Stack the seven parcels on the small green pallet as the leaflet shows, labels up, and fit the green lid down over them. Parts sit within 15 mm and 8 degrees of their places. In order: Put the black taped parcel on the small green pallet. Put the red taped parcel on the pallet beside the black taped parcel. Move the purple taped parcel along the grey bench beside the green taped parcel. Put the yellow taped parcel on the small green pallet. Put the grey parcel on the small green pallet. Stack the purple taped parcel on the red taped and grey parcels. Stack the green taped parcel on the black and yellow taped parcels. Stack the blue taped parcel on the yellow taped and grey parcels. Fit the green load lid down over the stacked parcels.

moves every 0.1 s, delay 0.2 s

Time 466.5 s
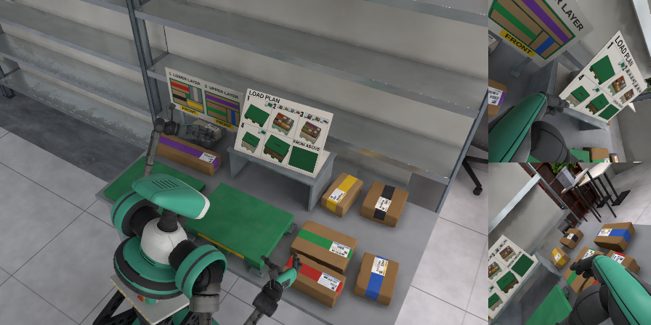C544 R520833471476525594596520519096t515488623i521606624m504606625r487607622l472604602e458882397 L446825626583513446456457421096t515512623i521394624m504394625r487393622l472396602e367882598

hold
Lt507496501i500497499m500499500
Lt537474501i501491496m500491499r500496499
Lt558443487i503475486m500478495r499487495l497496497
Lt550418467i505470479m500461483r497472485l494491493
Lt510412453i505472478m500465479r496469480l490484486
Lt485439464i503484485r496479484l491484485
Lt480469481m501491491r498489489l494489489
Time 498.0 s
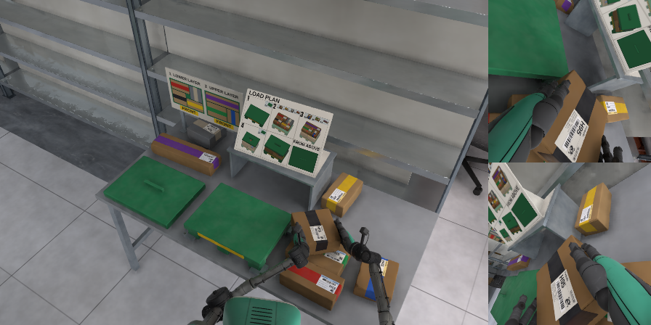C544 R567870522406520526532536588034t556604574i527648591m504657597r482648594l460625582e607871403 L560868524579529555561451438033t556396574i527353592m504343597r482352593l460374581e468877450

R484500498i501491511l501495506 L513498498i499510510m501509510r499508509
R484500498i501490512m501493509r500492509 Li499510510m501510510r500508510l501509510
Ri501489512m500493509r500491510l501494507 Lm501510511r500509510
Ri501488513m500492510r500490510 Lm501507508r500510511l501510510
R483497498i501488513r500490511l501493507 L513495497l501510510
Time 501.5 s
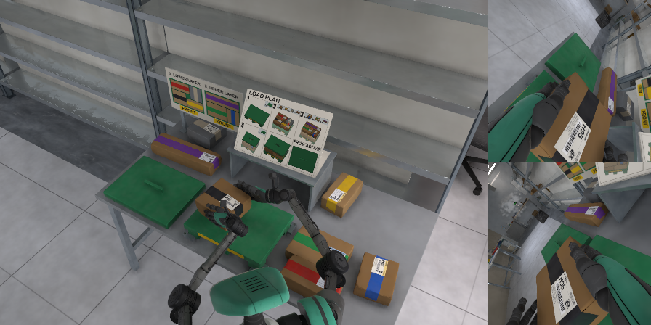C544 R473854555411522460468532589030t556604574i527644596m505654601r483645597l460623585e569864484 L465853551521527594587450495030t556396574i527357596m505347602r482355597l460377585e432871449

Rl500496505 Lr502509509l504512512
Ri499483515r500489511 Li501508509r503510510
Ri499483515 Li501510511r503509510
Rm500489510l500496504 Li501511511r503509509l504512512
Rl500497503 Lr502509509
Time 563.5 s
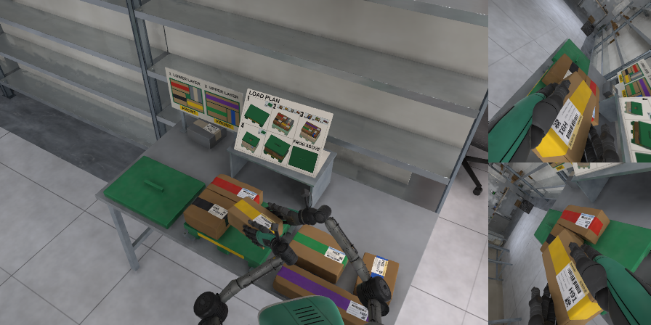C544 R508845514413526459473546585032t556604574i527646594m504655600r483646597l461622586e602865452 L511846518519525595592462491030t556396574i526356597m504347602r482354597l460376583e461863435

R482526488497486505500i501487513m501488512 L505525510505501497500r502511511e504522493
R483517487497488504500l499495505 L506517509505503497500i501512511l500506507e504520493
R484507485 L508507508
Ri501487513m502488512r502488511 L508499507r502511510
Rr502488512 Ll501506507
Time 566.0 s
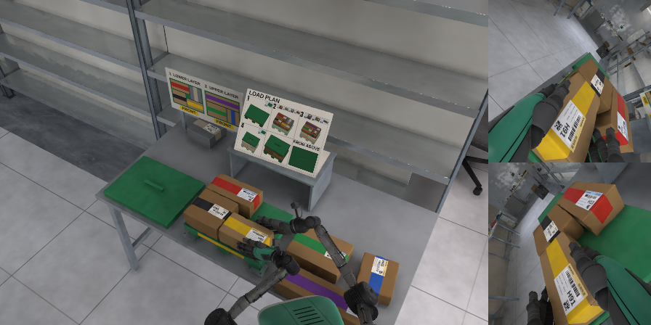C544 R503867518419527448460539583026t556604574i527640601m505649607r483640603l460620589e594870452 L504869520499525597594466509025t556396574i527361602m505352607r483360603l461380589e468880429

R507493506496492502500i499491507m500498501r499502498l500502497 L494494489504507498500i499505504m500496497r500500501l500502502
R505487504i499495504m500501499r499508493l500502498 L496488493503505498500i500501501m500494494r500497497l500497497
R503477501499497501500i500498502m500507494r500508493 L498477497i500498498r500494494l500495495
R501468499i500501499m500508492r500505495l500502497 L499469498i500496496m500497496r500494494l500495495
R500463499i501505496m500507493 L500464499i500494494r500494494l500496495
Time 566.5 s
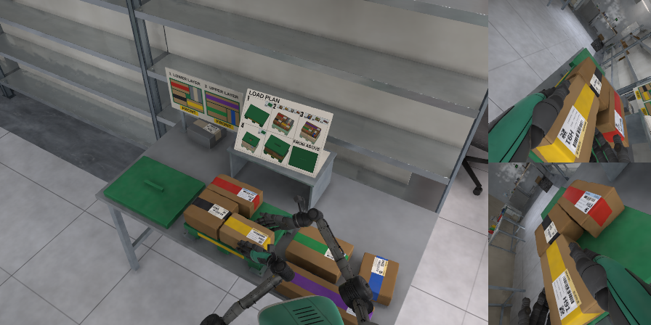C544 R507864521423523441454543578019t556603574i525631609m504645611r482642601l460622587e588862455 L503865516508520598593463500024t556397574i526366607m504349604r483362605l460383591e462882427

R500462499i501508493r500501499 L500463499i500494494e505481511
R500460499i501510491m500502498 L499460500i501494494e505478512
R500461500i501508492 L500461500i501496495l500499499e506478511
R500468500 L500468500
R500478499 L500477500i500500499
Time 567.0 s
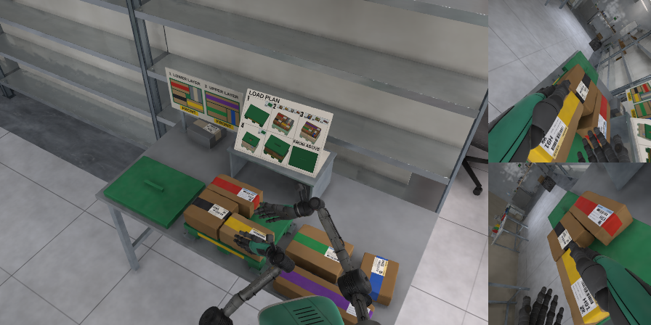C544 R507845521423523440453543577028t556604574i527640601m504653602r482645597l461621588e586851456 L503847516509520598593463499029t556396574i527358599m504347602r482355598l460378585e464873432

R500489500i500501499 L500489500i500501500
Li500501500
Li500497496
L500499499i500495494
hold
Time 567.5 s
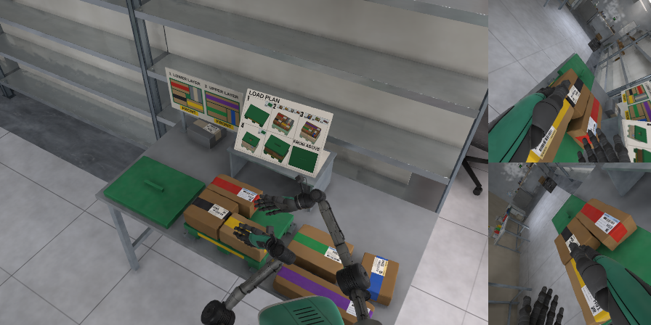C544 R507837521423523440453543577030t556604574i527644597m504653602r482645598l461621588e585846456 L503839516509520598593463499027t556396574i526362603m504347602r482355598l460377585e465870433

hold
hold
L499499499
Li500501500
Li500497496
hold
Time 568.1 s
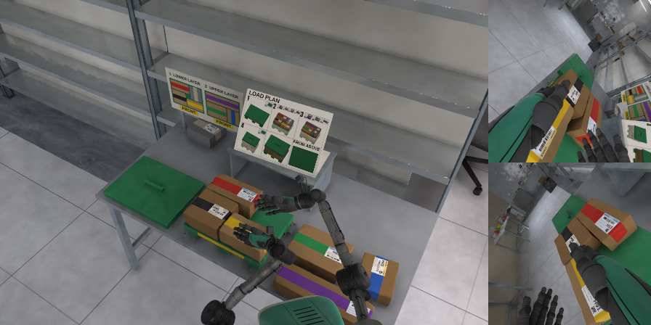C544 R507837521423523440453543577030t556604574i527644597m504653602r482645598l461621588e585846456 L503839516509520598593463499028t556396574i526359600m504347602r482355598l460377585e465870433

hold
Li501497496
Li500501500 B501502499
Li501497496 B502506498
B503510496
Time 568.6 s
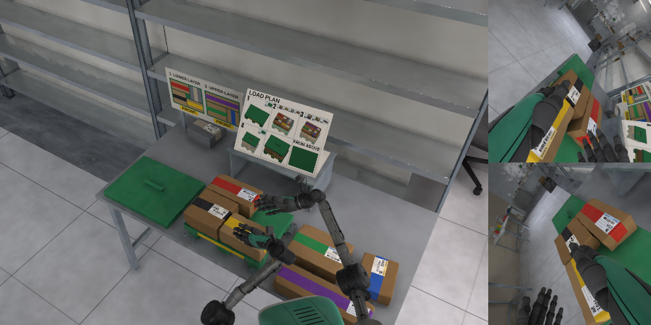C544 R507837521423523440453542577030t556604574i527644597m504653602r482645598l461621587e584846456 L503839516509520598593463499028t556396574i526360601m504347602r482355598l460377585e465870434

B504514495
B505517494
Li500501500 B506521493
Li500497497 B507525491
B508529489
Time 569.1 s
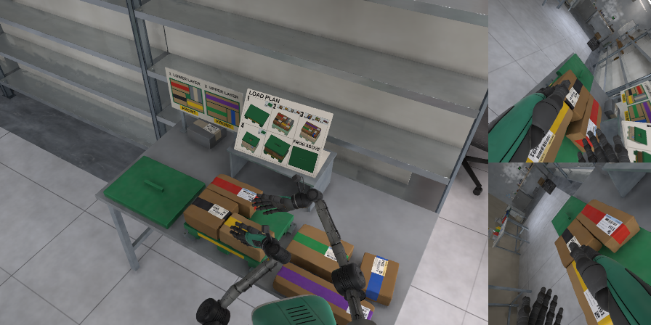C544 R502837523422523442454542578030t556604574i527644597m504653602r482645598l461621587e579846457 L498839517511520597593463497028t556396574i527360601m504347602r482355598l460377585e459870436

B510532488
Li500500499 B511536487
Li500500499 B512539486
Li500500499 B513543485
Li500497496 B514546484
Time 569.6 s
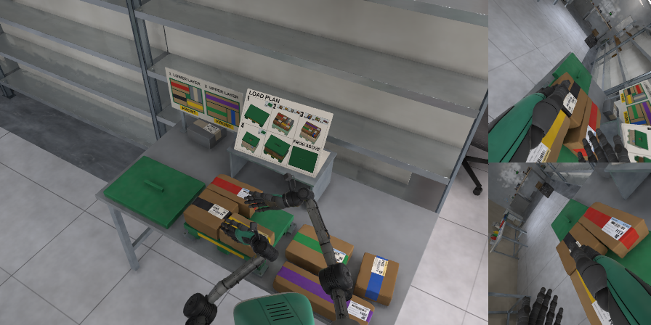C544 R493838527420523445458543580030t556604574i527644597m504653602r482645598l461622587e566846457 L488839522515520597593463493028t556396574i526360601m504347602r482355598l460377585e446870442

B515549482
B516551481
B517555480
B518558479
B519560478
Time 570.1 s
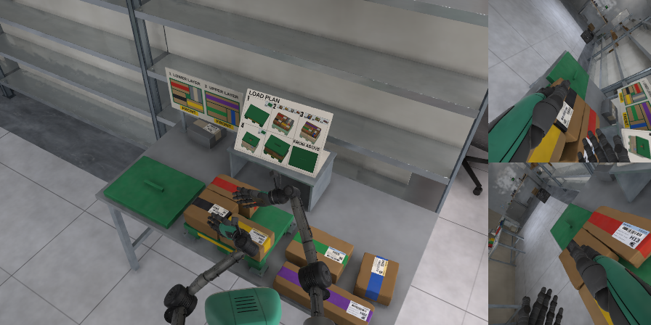C544 R478837533416523450463542582030t556604574i527644597m504653602r482645598l461622587e547846459 L474839528521520596592463487028t556396574i526360601m504347602r482355598l460377585e426870452

B519562477
B520564476
B521567476
B522569475
B522571474
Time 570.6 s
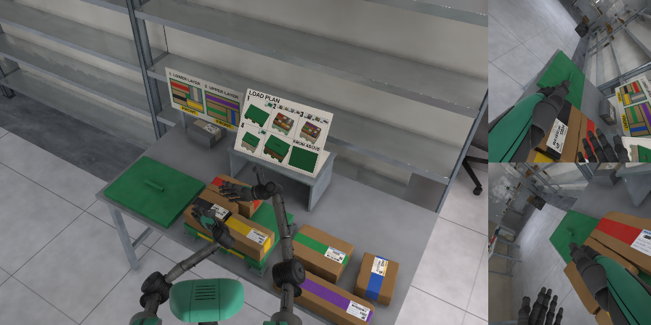C544 R461837543413523457469542585030t556604574i527644597m504653602r482645598l461622587e523846464 L456839539529519594591463480028t556396574i526360601m504347602r482355598l460377585e402870466

B523572474
Rl499502498 B523573473
Rl499501499 B523574473
Rl499501498 B524576472
Rl500501498 B524577472
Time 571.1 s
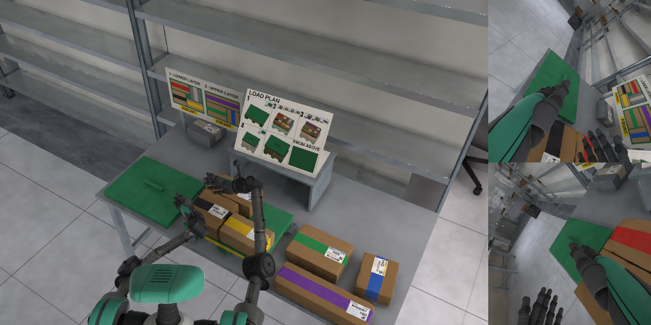C544 R441837556409523466478542588030t556604574i527644597m504653602r482645598l460623585e497846471 L436839552537520591588463472028t556396574i526360601m504347602r482355598l460377585e376870485

B525578472
Rl500501498 B525578472
B525578471
B524578471
B525578472
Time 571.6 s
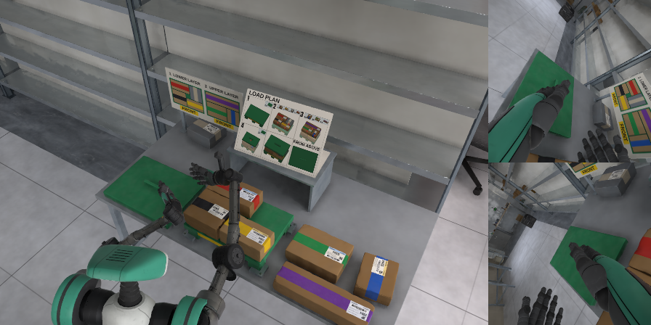C544 R422837572406523475486543589030t556604574i527644597m504653602r482645598l461621587e469846482 L416839569546520586585463463028t556396574i526359601m504347602r482355598l460377585e350870507

Rl500502498 B525578472
B525577472
R501500500500500501500l499502497 B524577472
R500499499 B524576472
B523575472
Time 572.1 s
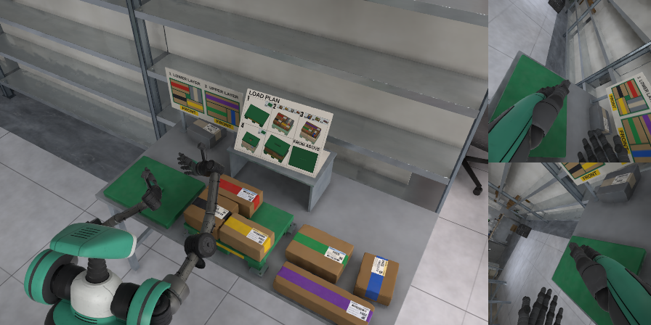C544 R405837590404523484495542590030t556604574i527644597m504653602r482645598l460623586e442846496 L398839587555520581581463455028t556396574i526359601m504347602r482355598l460377585e326870533

Li500501500 B523573473
Rl500502498 Li501497496 B523572474
B522571475
Rl500502497 B522569475
B521567475
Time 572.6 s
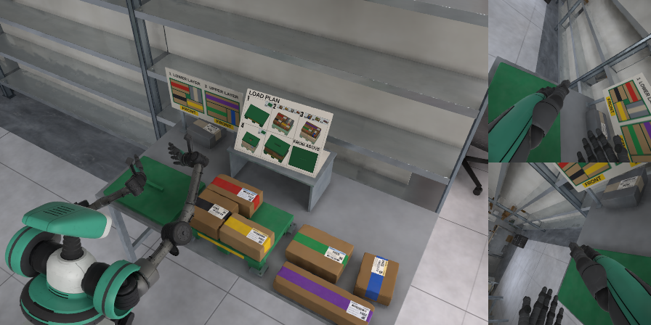C544 R390837608403522493504542590030t556604574i527644597m504653602r482645598l460622586e418847511 L384839606562520576576463447028t556396574i526360601m504347602r482355598l460377585e306870559

Rl500501498 Li500497496 B521565476
Rl500502498 Li500501500 B519563477
Li500497496 B519560478
B518557479
Rl499501498 B517555480
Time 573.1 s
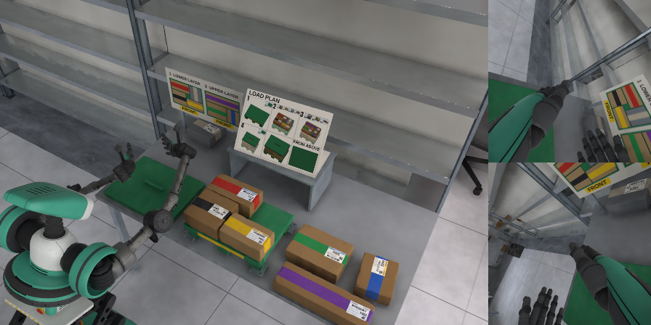C544 R378837625403523502511542590030t556604574i527644597m504653602r482645598l461623586e399847526 L372839624568520570572463441027t556396574i526361603m504347602r482355598l460377585e291870583

B516552481
Li500501500 B515549482
R500499499l500501499 Li500497496 B514546484
B513543485
Rl500502498 B512540486
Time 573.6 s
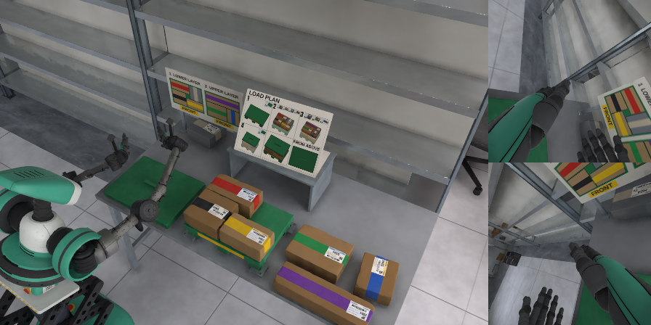C544 R370837640403522508517542589030t556604574i527644597m504653602r482645598l460622587e384847539 L364839638573520566568463436027t556396574i526361603m504347602r482355598l460377585e281870603

Rl500502498 B511536487
B509533488
Li500501500 B508529489
Li501497496 B507525490
Rl500499501 Li501497496 B507521492
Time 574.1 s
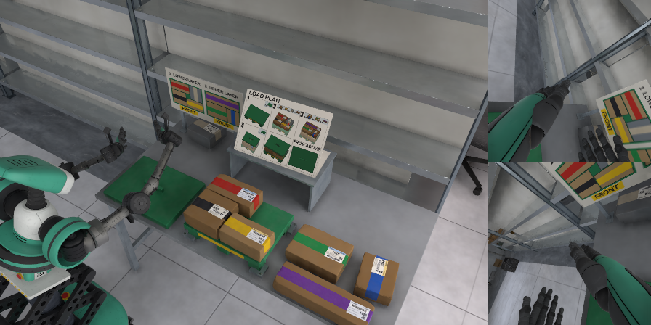C544 R365837650403522512521542588030t556604574i527644597m504653602r482645598l460624584e374847549 L358839649576520562565463433028t556396574i526360601m504347602r482355598l460377585e274870617

B506518494
Rl500499501 B504514495
B503510496
B502506498
hold
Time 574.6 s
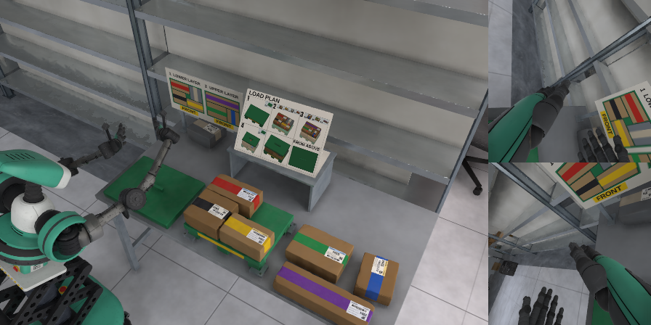C544 R363838655404523514523543588030t556604574i527644597m504653602r482645598l460623585e370847553 L356839654577520561563463432028t556396574i527360601m504347602r482355598l460377585e271870624

Li500497496
hold
hold
hold
hold
hold
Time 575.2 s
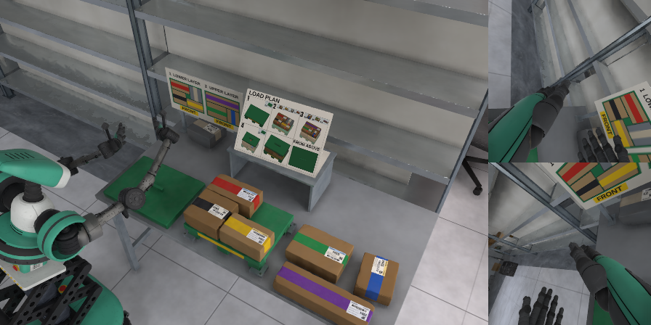C544 R363837655404522515523542588030t556604574i527644597m504653602r482645598l460623585e370847554 L356839654577520561563463432028t556396574i526360601m504347602r482355598l460377585e271870625

R504504499500503500500 L503505501500503500500
R508510499499506500500 L507510504500506500500
R514518499499510500500 L512518507500509500500
R517523500498513500500 L516522508500512500500
R522527499498517500500 L519528510500515500500
R524529500498518500500 L520530511501517500500e480513505
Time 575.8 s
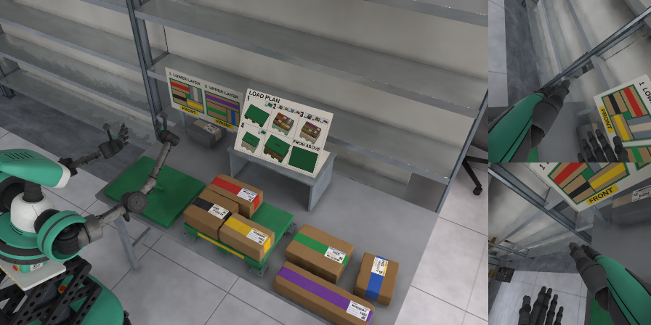C544 R367842655406523524532543584030t556604574i527644597m504653602r482645598l460623585e373855549 L360844656582520553557463426028t556396574i526359601m504347602r482355598l460377585e267875625

R526531500498519500500 L520532513501518500500e479511506
R526532501498519500500 L520532513500518500500e481510505
R527532502498519500500 L520532514500518500500i500501500e484509504
R528531502498519500500 L520532515500518500500i500497496e486506503
R528531503498519500500 L520532516500519500500e489503503
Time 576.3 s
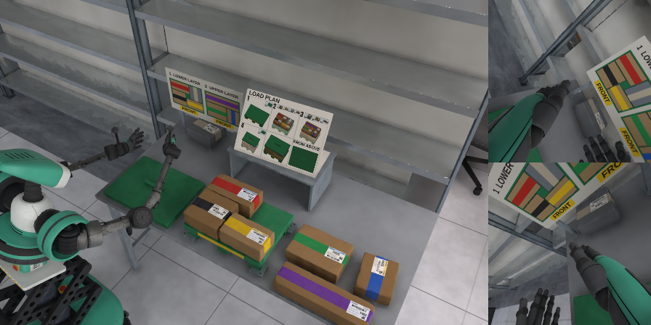C544 R380858657418524552557546568030t556604574i527644597m504653602r482645598l460623585e378866539 L371860661594519527533463413028t556396574i526359601m504347602r482355598l460377585e259880627

R529531503498519501500 L520532516500519500500e493499503
R529532503498519501500 L520532517500518500500e497496504
R530531503498519501500 L519531518501517500500e502492504
R527529503498517501500 L517529516501516500500
R524523503499515501500 L514524514500514500500i500501500
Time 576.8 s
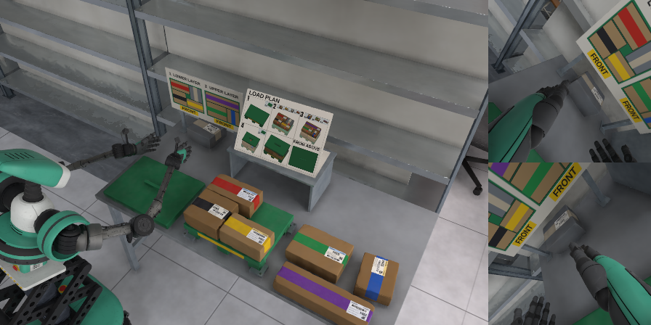C544 R395874660439526575575549545030t556604574i527644597m504653602r482645598l460623585e378872535 L382876669598519496504463407028t556396574i526359600m504347602r482355598l460377585e256879628

R519518502499511501500 L511518511500510500500i501497496
R513513501499508500500 L507511509500507500500
R507506501499505500500 L504506505
hold
R500499500
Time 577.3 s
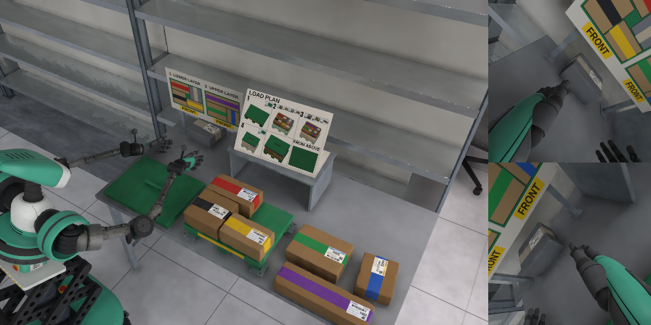C544 R406884663455527585582551527030t556604574i527644597m504653602r482645598l460623585e377873536 L387886674596518478485464408028t556396574i526359601m504347602r482355598l460377585e260874629

Li500501500
Li500497496
Li500497496 B501500500
B504500501
B509500501
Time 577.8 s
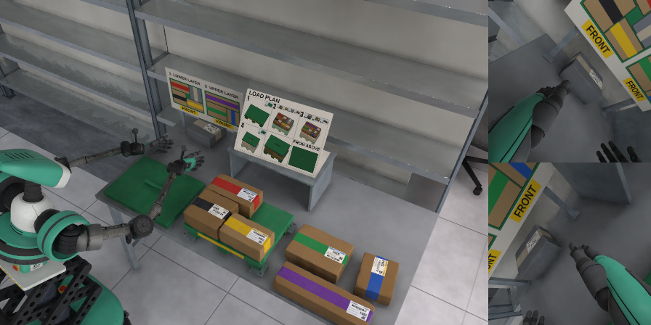C544 R406884663456527586582551526030t556604574i527644597m504653602r482645598l460623585e377873536 L388887675596519478486464408028t556396574i526360602m504347602r482355598l460377585e260874629

L500500501 B515500502
B520500502
B524499503
L500500500 B527499503
B530499504
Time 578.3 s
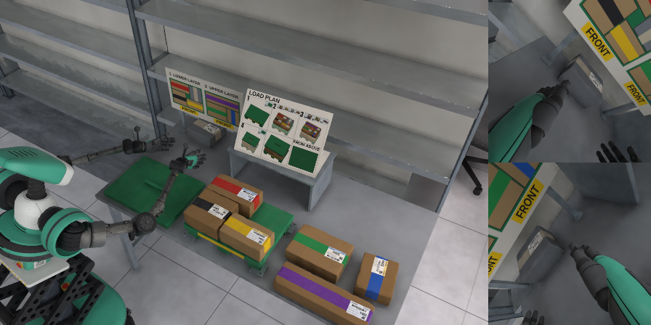C544 R410884669455527585582551527030t556604574i527644597m504653602r482645598l460623585e381873543 L391886681596519478486464408028t556396574i526360601m504347602r482355598l460377585e264874635

B532500504
B533500505
B533499505
B533499505
B532499504
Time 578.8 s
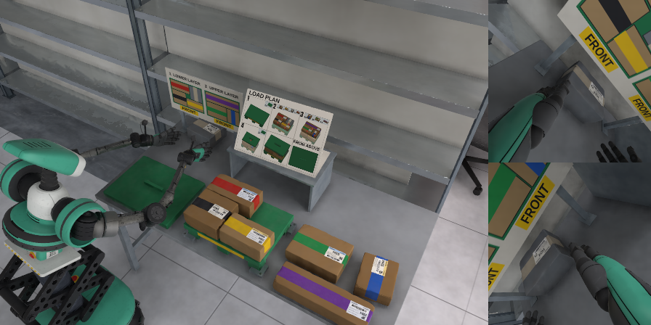C544 R417885683454527585581551528030t556604574i527644597m504653602r482645598l460623585e391873557 L398887695596519480488464408028t556396574i526360601m504347602r482355598l460377585e272874648

B530500503
B526499503
B522500503
R499498499 B518499503
B514500502
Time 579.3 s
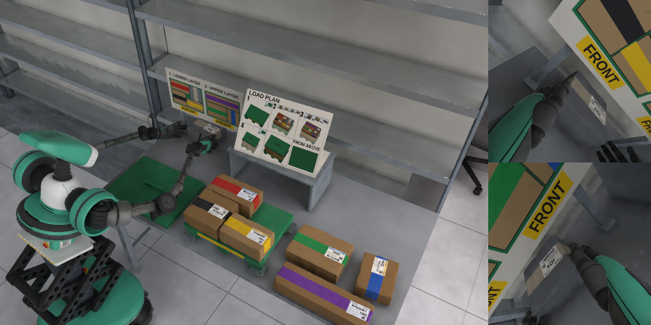C544 R424885697453527584581551529030t556604574i527644597m504653602r482645598l460623585e399873570 L405887708596519481489464408028t556396574i526360601m504347602r482355598l460377585e280874659

B508500501
hold
hold
hold
hold
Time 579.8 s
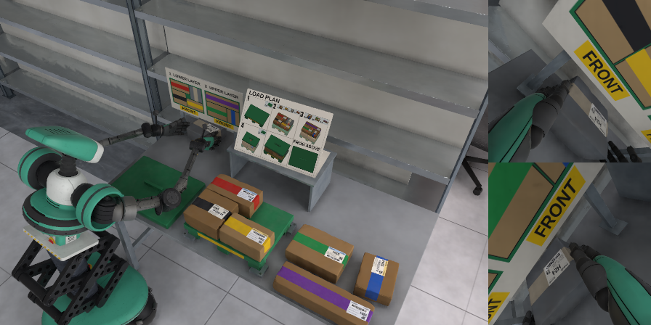C544 R426885702453527584581551529030t556604574i527644597m504653602r482645598l460623585e401873574 L407887713596519481489464407028t556396574i526360601m504347602r482355598l460377585e281874662

hold
hold
hold
R505502503 L503502505
R509505508 L508505510
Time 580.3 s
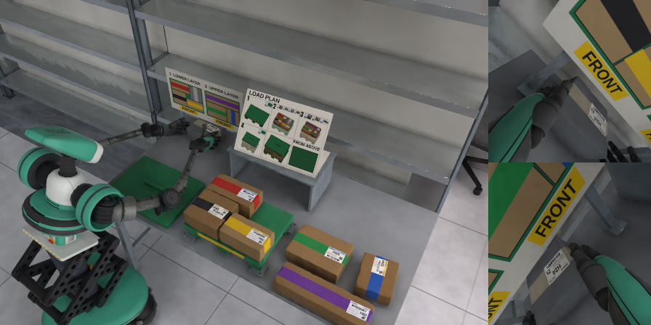C544 R426884701453527584581551529030t556604574i527644597m504653602r482645598l460623585e401873574 L407887713596519481489464407028t556396574i526359601m504347602r482355598l460377585e281874662

R504504511 L511504506500501500500
R495501512500499501500 L513501497
R487499512501499501500 L515499489500502499500
R482499513501499501500 L517499485499502499500i500501500
R483500513501499501500 L516500486i500499498
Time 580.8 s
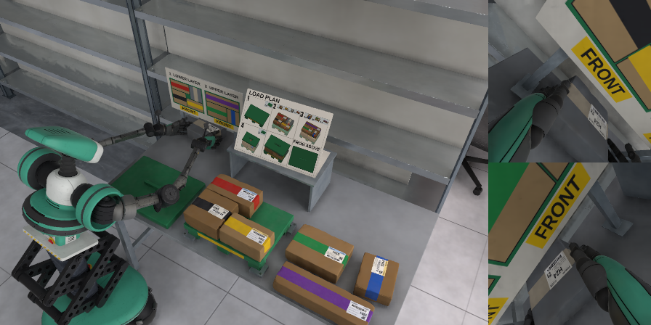C544 R427886706451526583580551530030t556604574i527644597m504653602r482645598l460623585e398871580 L412888714596519480488464408028t556396574i526359601m504347602r482355598l460377585e288872660

R483499513501498501500m500499501 L515499485499502500500i500499499r500499499
R485499511r500497503 L513499485m500501502r500501501
Rr500495505 Li500502502m500502503
Rr500494507 L508499488i500502503r500505505
Rm500495506r500495505l500496505 Li500503504r499505506
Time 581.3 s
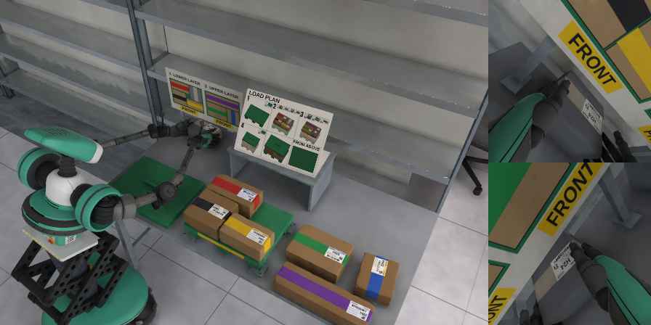C544 R423886709453528584581550529034t556604574i527648591m504658596r482649592l460627580e396870582 L416888711596520481489464407034t556396574i527352591m505342597r483351593l460374581e292871658

Ri499495507m500494507r500493508l500495506 Li500504504m499505506l500504505
R488495506i499494507m500493508r500493509l500494507 L506495487498505497500m499506507r499504505
R487489505i499492510r500492510 L505489487i500506506m499507508r499506507l500505506
R487486505i500491510m500493508l500493507 L505487487i500509509m500508509r500507508
R487487505l500493507 L506488486i501510510l501506507
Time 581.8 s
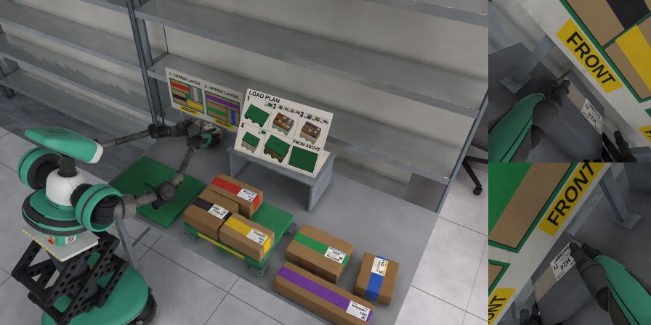C544 R423886709454528584582550528033t556604574i527647592m504657597r482648593l460626582e397870581 L416888712596520481490464407034t556396574i526352590m504342597r482351592l459374581e292871658

Ri501492509m501493508r501492509 Li501509510m501508509r501507508l502506507
Ri501491509l501494507 Lm502508509l502506507
Ri501491510m502493508r502492509 Li502508510m502508509r502507508l502506507
R486494507i501491510m502493508r502491509 Li502509510m502508510l502506507
Ri501491510m502493509r502491509l502494507 L508493484i502509511m502509510r502507508l503507508 B492500499
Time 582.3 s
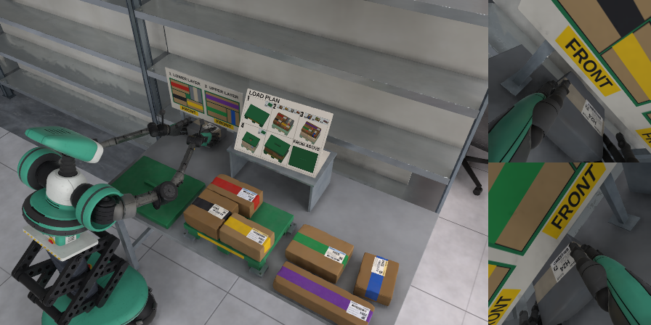C544 R423884709454529584582551528031t556604574i526645595m503655600r481646596l459623584e397870581 L416886712596521482491463407032t556396574i526354593m503344599r481353595l459376583e292870658

Rm502492509l502493508 Lm502510511r502508509 B478500497
Ri501491509r502491509 Li501510511 B462501495
Rr502491509 Lm501510510r501508509 B450502493
Ri501491509m502493507r502491510 B442502492
Rm502493508 Li500510510 B440501492
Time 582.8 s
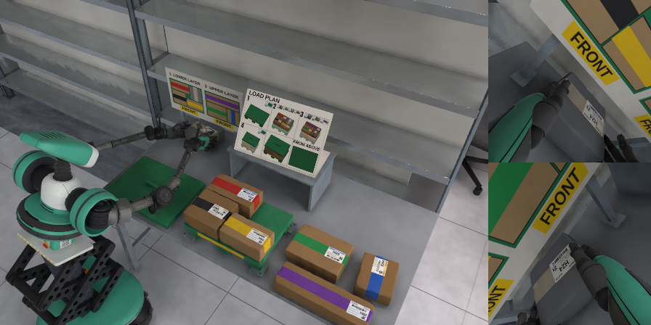C544 R418884697455529585582551526030t556604574i527644597m504654602r482645597l460622586e390870569 L410886700596521481490464407031t556396574i527355595m504346601r482355597l461377585e285870648

Lm501509510 B442501492
Rl501495506 B449501493
Rm502494506r501492508 Li500510510 B460501495
Rm502493507l500495505 Ll501505505 B475501497
Rl501491508 Li500510511m502510509
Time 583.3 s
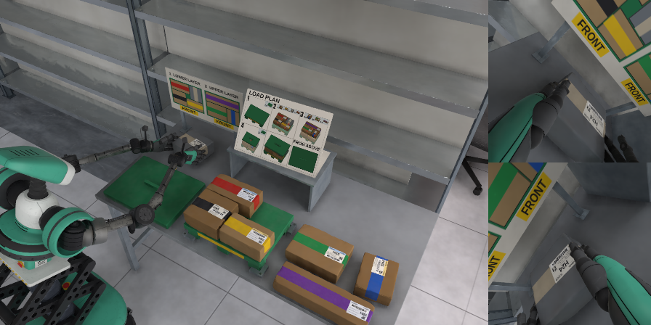C544 R405883671458529586583550524030t556604574i527643597m504654602r482645598l460623586e374869545 L397885675596521479488464407030t556396574i527356596m504346602r482355598l460378586e271870626

Ri500491509l501495505
Lm502509508
hold
Rl500495504 Li499509509m501509509r501507506l501504504
hold
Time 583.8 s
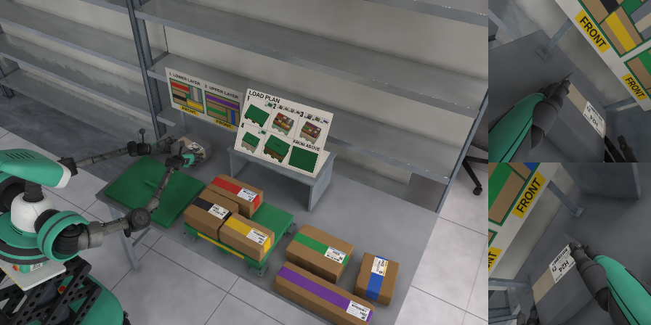C544 R404884669458529586583551523030t556604574i527643597m504653602r482645598l460622586e372870543 L396887674595521479488464408030t556396574i527356597m504347602r482355598l460378586e270871624

Rm501493506
Ri500491508l500496505 Lr501507507
Rl500496504 Lr501506507
Rm502493507r502492508l501496505 Ll501503504
R498497499500500500500i500490510m502494507 L499497498500500500500i500510510r502507507
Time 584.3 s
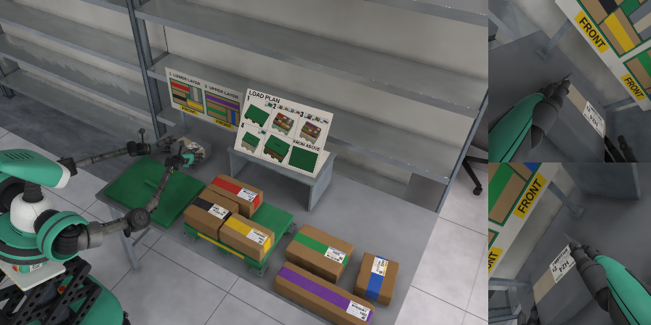C544 R404884669458529586583551523030t556604574i526643596m504653601r482645597l460622585e372870543 L396886674596521479488464408030t556396574i527356596m504347602r482356598l460378586e270871624

R492491500502499501500l501495505 L504491488500504499500m502509509r502507507l501503504
R482481501506496502500i500491509m501495505r502494505l501497503 L510481472499510496500m502507507l501503503
R475470496507496503500i501493506l501500500 L509469462499513494500i501507506m502503504l499498498
R472459491506499502500i502493507r502495505l500499501 L504459458499514495500i502507507r501504504l499499498
R470452485505502502500i502492508r502494506l500499502 L499451456499515496500m502507508r501505505l500502502e488491512
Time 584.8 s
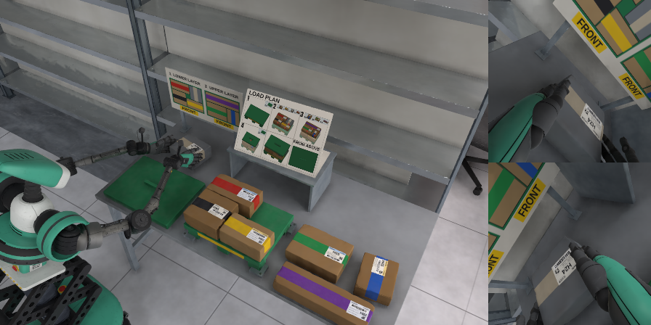C544 R404880666461529587584550521030t556604574i525643597m505653602r483644597l461622586e375871539 L396882671595522477486464408030t556396574i525356597m504347602r483355598l461377586e268871626

R469449482505502502500 L497447454499516496500i502510510r501506507l500505505e488488513
R469447480506502503500i502491509r501493508 L496446453499517496500i502511511m503509509l500505505e490487511
R469446480506502503500i502491510l499497504 L495446452499518496500i503511510m503509509l499502501e493487508
R469445480506503503500i502490511m500492509l499496504 L495444452498518496500i503511511l499501500e496485506
R469445480506502502500r501491510 L495444452498518495500m503508508l499501500e500484504
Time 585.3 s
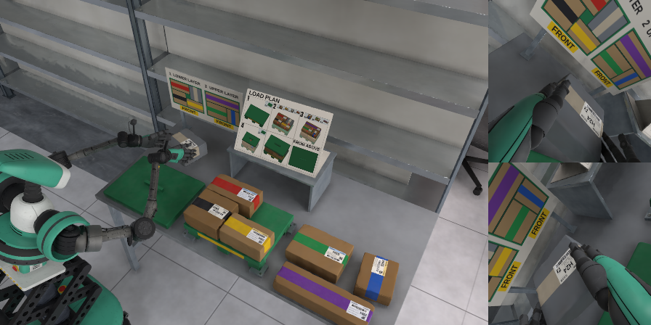C544 R397857652475529593587549508031t556604574i526645595m505654600r483647595l461626582e381870530 L390860657591522464473465410030t556396574i525356595m504346601r483355597l460378586e260865632

R472450483506502502500m499492509l498495505 L496449454498518496500i503511511l499502500e503486503
R474455486506500502500i503490511m499491510r500489512l499494507 L498454457498517496500i503512512e505487501
R478466491505499503500m499490511l498494507 L500464461498515496500i504513513m503510510r501507507
R481472496506497502500 L501471466498513496500l499503501
R483483503506495502500m500489512l499493508 L503483471498512497500m502511511r500509509l500504503
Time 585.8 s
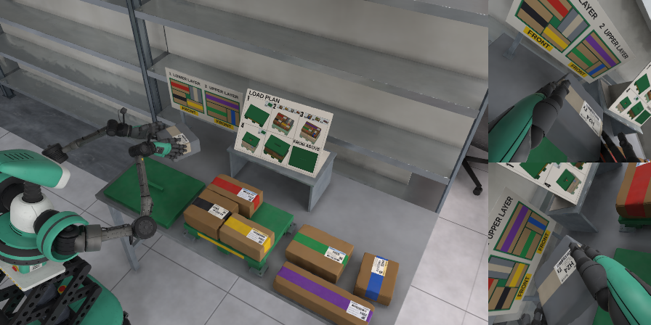C544 R392835639489528595587549495032t556604574i526646594m504655600r482647595l460626581e384862528 L385838644585521452461465415032t556396574i526354594m504345599r483353595l460376583e258857635

R486491508i504489511r501489512l500492508 Li503514514r500509510l499502502
Rr502488512l500492509 L507496479i503515515m502511512l499503504
Ri504489511m501488512
Ri504487512r502488512 L506496478i503516516r500511511l499503505
Ri504487512m501490510r501488512l500491509 Li503517516m502513514r499511512l500504505 B500499498
